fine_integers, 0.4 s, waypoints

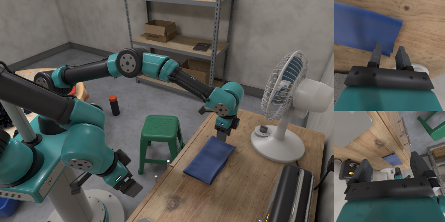R 533 -245 999, 27 30 -91, -73 68 0, 94. L 822 96 881, -3 -6 -100, 42 91 -6, 37. Camera 737 -603 1525, -17 78 -60, 98 18 -4
53305,-24523,99852,-10957,25231,2381,9394,82212,9604,88078,-6668,-30554,977,3677

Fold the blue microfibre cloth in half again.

53340,-24512,99837,-10959,25237,2382,9394,82664,9309,83911,-7463,-30353,971,3677
